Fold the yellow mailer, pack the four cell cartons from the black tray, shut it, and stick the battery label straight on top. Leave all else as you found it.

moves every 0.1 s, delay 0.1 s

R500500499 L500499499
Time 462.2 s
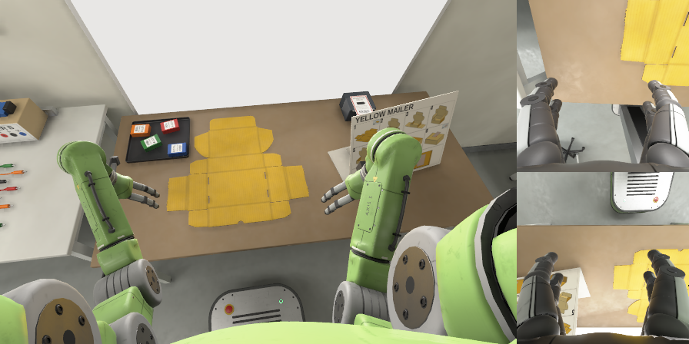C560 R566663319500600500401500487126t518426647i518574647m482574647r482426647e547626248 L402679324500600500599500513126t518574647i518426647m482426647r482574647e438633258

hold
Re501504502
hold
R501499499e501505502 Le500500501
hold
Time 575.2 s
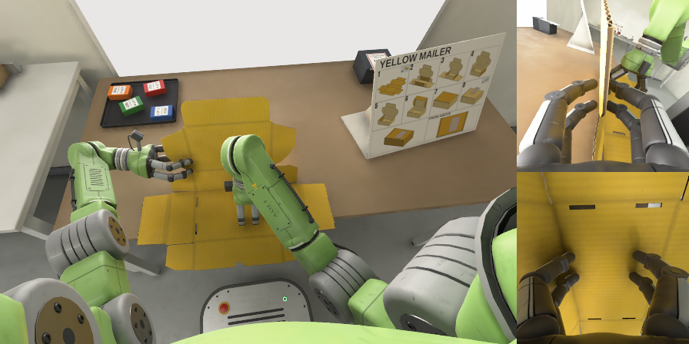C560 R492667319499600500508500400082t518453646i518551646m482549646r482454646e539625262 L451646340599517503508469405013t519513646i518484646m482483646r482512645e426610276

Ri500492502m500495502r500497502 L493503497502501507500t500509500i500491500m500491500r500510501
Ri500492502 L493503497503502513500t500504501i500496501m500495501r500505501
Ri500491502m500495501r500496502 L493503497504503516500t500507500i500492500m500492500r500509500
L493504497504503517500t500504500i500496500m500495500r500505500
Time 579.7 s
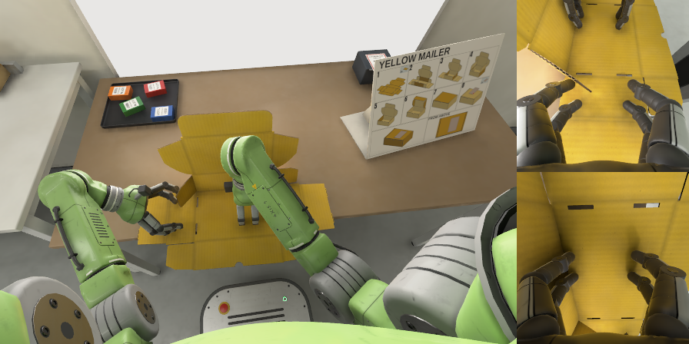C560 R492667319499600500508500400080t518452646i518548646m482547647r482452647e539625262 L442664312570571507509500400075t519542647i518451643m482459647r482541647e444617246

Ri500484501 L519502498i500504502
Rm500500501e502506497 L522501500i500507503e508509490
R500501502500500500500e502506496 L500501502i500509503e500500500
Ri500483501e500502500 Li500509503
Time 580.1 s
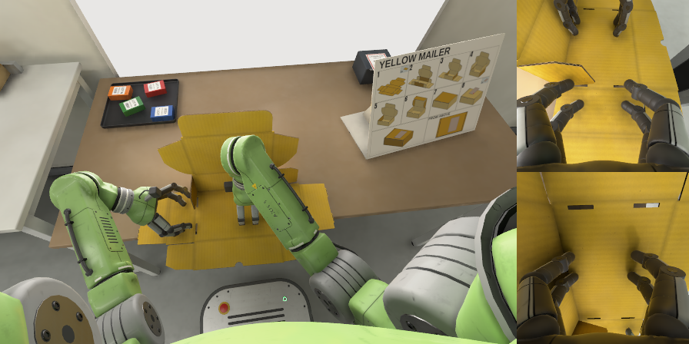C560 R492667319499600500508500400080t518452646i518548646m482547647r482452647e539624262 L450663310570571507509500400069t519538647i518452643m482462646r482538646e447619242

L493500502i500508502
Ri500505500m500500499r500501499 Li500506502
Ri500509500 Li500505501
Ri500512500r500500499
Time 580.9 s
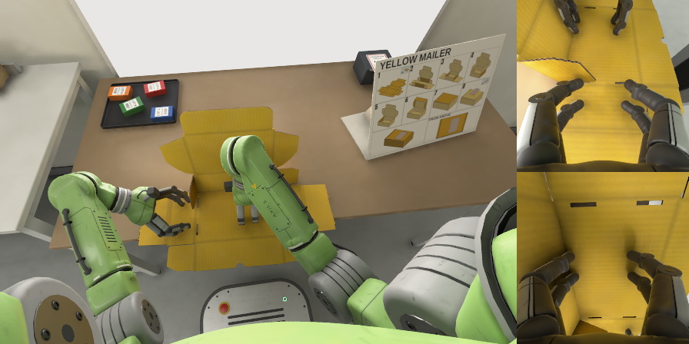C560 R492668319499600500508500400077t518452646i518545647m482547647r482453647e539625261 L447664310570571506509500400058t519538647i518464647m482462646r482538646e446618242

R501501502 L500500502i500500499 B497500500
R500501503 L500500504i500499500 B495500500
R500501504r500498500 L500500505 B494500500
R500501506i500502499 L500499506i500499500 B493500500
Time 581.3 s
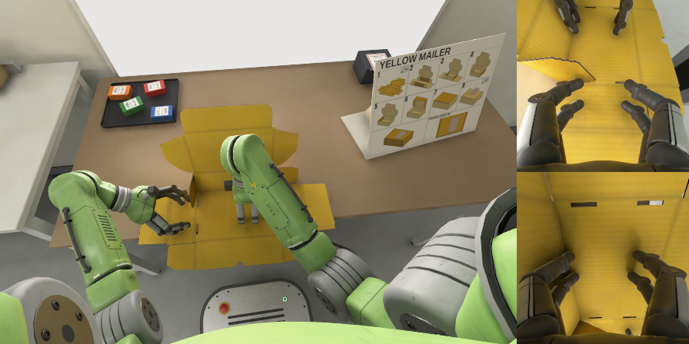C560 R492668319499600500508500400083t518452646i518551647m482547647r482453646e539625261 L447665311570571506509500400058t519538647i518464646m482462646r482538646e446618242

R500501508i500501500 L500499508i500498500 B491500500
R500501509 L500500509 B490500500
R500501510i500497500 L499500510 B489500500
R499501511i500496500 L499500511 B488500500
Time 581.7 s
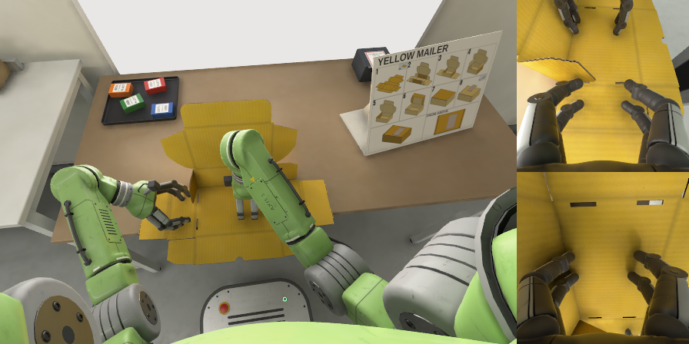C560 R491668323499600500508500400084t518452646i518552646m482547646r482452646e537625264 L447664315570571506509500400059t519538647i518463647m482462646r482538646e444618245

R499501513i500495500 L499500513i500499500 B487500500
R499501513i500495500 L499500513 B486500500
R499501514m500501500 L498499514 B485500500
R499501515 L498499515 B484500500
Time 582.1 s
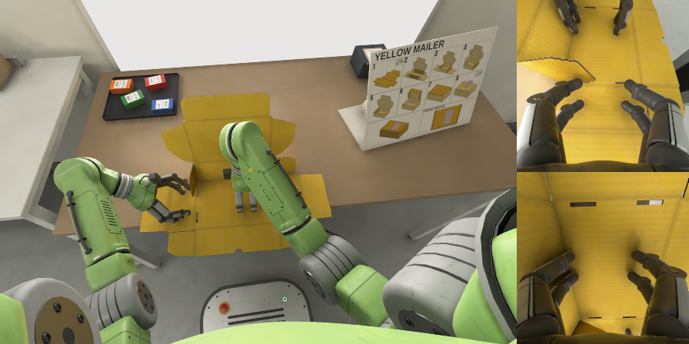C560 R491668329499600500508500400080t518452646i518548646m482547646r482452646e534624268 L446665321570571506509500400060t519538647i518462646m482462646r482538646e441619250

R499501515i500497501r500499501 L498499515 B484500500
R499501516 L499500516 B484500500
R499501516 L499499517 B483500500
R499501517 L498500516 B483500500
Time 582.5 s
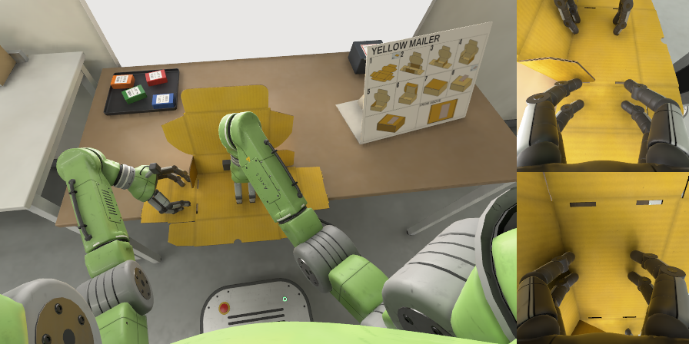C560 R490668335499600500508500400079t518452646i518548647m482548646r482452647e532623273 L445665327570571506509500400060t519538647i518462646m482462646r482538646e439618256

R499501517 L498499516 B483500500
R499501517 L498500516i500500501e494503514 B483500500
R499501516e494495513 L499500516 B482500500
R499501516 L499499516 B483500500
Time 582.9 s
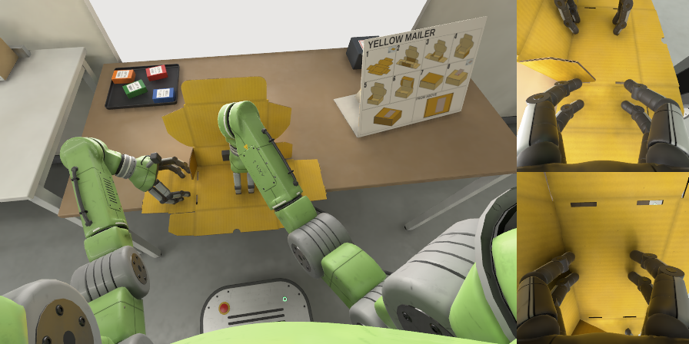C560 R489667343499600500508500400079t518452646i518547647m482548646r482453647e529622279 L444664334570571506509500400060t519538647i518462647m482462646r482538646e436618262

R499501515i500499500r500499500 L499499516 B484500499
R499502515 L498500515 B484500500
R499501515 L498499515i500501499 B484500500
R499501513i500499500 L499499513 B486500500
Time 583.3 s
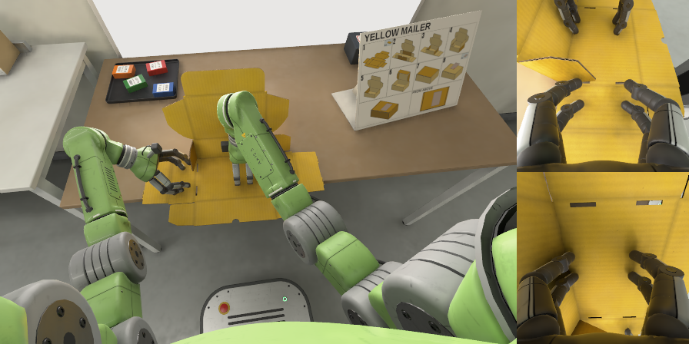C560 R488667349499600500508500400078t518452646i518547647m482548646r482452647e527619284 L443664341570571506509500400060t519538647i518462647m482462646r482538646e434617268

R499501512i500501500 L500499512 B487500500
R500501511i500501500 L499500512 B488500500
R500501510 L499500511 B488500500
R500501509 L499499509 B489500500
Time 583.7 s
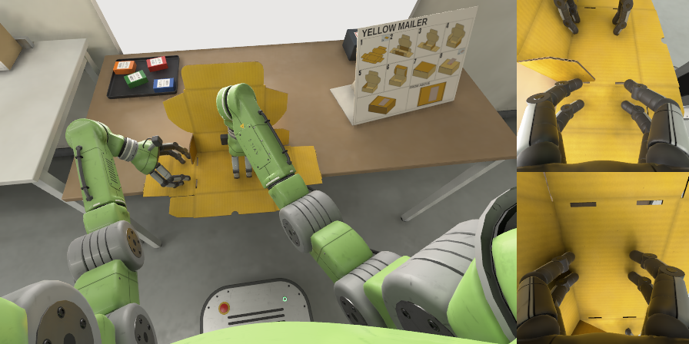C560 R487667355499600500508500400078t518452646i518546646m482548646r482452647e525617289 L442664347570571506509500400059t519538647i518463646m482462646r482538646e432616274

R500501508 L500499508 B491500500
R500501506i500502500 L500499506 B493500500
R500501505r500501499 L500499506 B494500500
R500501504 L500500504 B495500500
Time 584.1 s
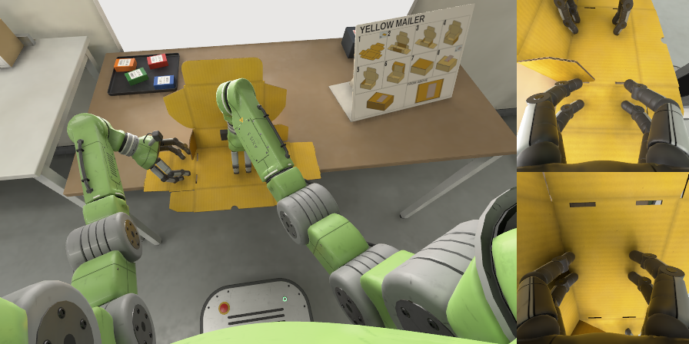C560 R487667359499600500508500400078t518452646i518546646m482548646r482452647e524616292 L442664350570571506509500400059t519538647i518462646m482462646r482538646e431615277

R501501502 L501500502 B496500500
Ri500502501 L501499501
R501501499m500499500r500500501 Li500500501
hold
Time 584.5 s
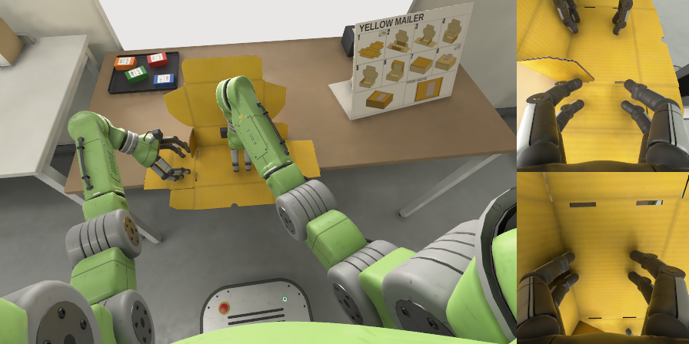C560 R487667360499600500508500400078t518452646i518547646m482548646r482453646e524615294 L442664352570571506509500400059t519538647i518462646m482462646r482538646e431614278

hold
Ri500502500
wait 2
R501502499
R501505500 Lt500503500i500496499m500497500r500503500
